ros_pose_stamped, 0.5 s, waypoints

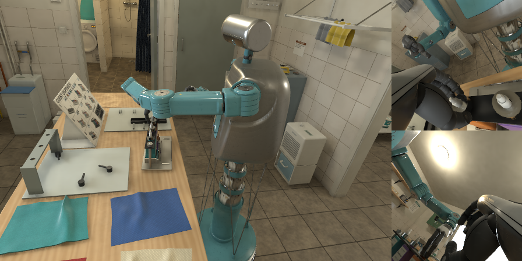R 332 -190 204, 40 84 -37, 16 33 93, 22, tips 17 21 106, 17 73 108, 6 44 74. L 463 -4 148, 0 0 -100, 67 74 0, 30, tips 16 -24 124, 24 -70 126, 5 -67 125. Base. Camera 143 1079 740, 7 -87 -49, -99 -13 8
right_pose: {position: {x: 0.3322, y: -0.1896, z: 0.2038}, orientation: {x: 0.186, y: 0.807, z: 0.547, w: 0.125}}
right_gripper: {position: 0.0222}
right_thumb: {thumb_x: 0.0169, thumb_y: 0.0209, thumb_z: 0.1062}
right_index: {index_x: 0.0167, index_y: 0.0725, index_z: 0.1080}
right_middle: {middle_x: 0.0063, middle_y: 0.0437, middle_z: 0.0741}
left_pose: {position: {x: 0.4628, y: -0.0036, z: 0.1481}, orientation: {x: -0.359, y: -0.933, z: 0.002, w: 0.000}}
left_gripper: {position: 0.0298}
left_thumb: {thumb_x: 0.0163, thumb_y: -0.0240, thumb_z: 0.1242}
left_index: {index_x: 0.0238, index_y: -0.0703, index_z: 0.1258}
left_middle: {middle_x: 0.0052, middle_y: -0.0672, middle_z: 0.1248}
base: {forward: 0.0000, left: 0.0000, turn_left: 0.000}

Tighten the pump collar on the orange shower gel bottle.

right_pose: {position: {x: 0.3321, y: -0.1894, z: 0.2039}, orientation: {x: 0.186, y: 0.807, z: 0.546, w: 0.125}}
right_gripper: {position: 0.0223}
right_thumb: {thumb_x: 0.0168, thumb_y: 0.0209, thumb_z: 0.1062}
right_index: {index_x: 0.0167, index_y: 0.0725, index_z: 0.1079}
right_middle: {middle_x: 0.0063, middle_y: 0.0437, middle_z: 0.0742}
left_pose: {position: {x: 0.4628, y: -0.0021, z: 0.1478}, orientation: {x: -0.360, y: -0.933, z: 0.000, w: 0.001}}
left_gripper: {position: 0.0423}
left_thumb: {thumb_x: 0.0153, thumb_y: -0.0180, thumb_z: 0.1242}
left_index: {index_x: 0.0237, index_y: -0.0758, index_z: 0.1249}
left_middle: {middle_x: 0.0062, middle_y: -0.0752, middle_z: 0.1249}
base: {forward: 0.0002, left: 0.0000, turn_left: 0.000}
